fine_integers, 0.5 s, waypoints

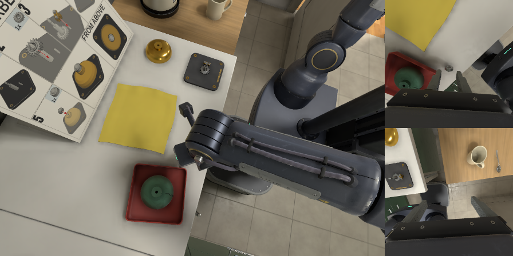R 354 -270 197, 0 0 -100, 0 -100 0, 110. L 351 278 62, 0 0 -100, -77 -64 0, 37. Base. Camera 384 379 598, 0 -31 -95, -93 -34 11
35388,-27037,19679,-31408,1,31,11000,35107,27754,6177,28409,-13400,13,3672,0,0,0

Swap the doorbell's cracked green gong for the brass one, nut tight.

35393,-27028,19682,-31403,1,17,11000,35001,27958,1926,28205,-13791,-19,3672,-20,1,-5
